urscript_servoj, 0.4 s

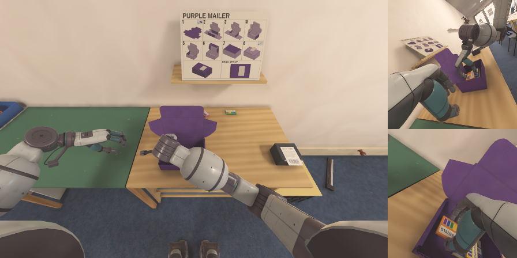R joints 32 12 -60 115 -5 -98 60, 492 126 885, 0 0 -100, 100 0 0, 50, tips 21 20 153, 30 90 155, 6 90 154. L joints -12 57 13 113 108 -58 -63, 465 375 977, 18 -34 -93, -44 82 -38, 35, tips 22 -30 153, 30 -86 154, 6 -86 154. Torso joints 567. Base. Head 0 50. Camera 106 0 1543, 64 0 -77, 0 -100 0
servoj([0.5557, 0.2103, -1.0512, 2.0002, -0.0824, -1.7106, 1.0493]) # right
rq_move(148) # right
set_thumb([0.021, 0.020, 0.153]) # right
set_index([0.030, 0.090, 0.155]) # right
set_middle([0.006, 0.090, 0.154]) # right
servoj([-0.2078, 1.0014, 0.2207, 1.9637, 1.8936, -1.0204, -1.1008]) # left
rq_move(180) # left
set_thumb([0.022, -0.030, 0.153]) # left
set_index([0.030, -0.086, 0.154]) # left
set_middle([0.006, -0.086, 0.154]) # left
set_torso([0.567])
set_base([0.000, 0.000, 0.0000])
set_head([-0.0006, 0.8738])

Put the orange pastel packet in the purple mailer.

servoj([0.5190, 0.2280, -1.0697, 1.9201, -0.1105, -1.6003, 1.0760]) # right
rq_move(179) # right
set_thumb([0.022, 0.032, 0.151]) # right
set_index([0.030, 0.082, 0.153]) # right
set_middle([0.006, 0.086, 0.153]) # right
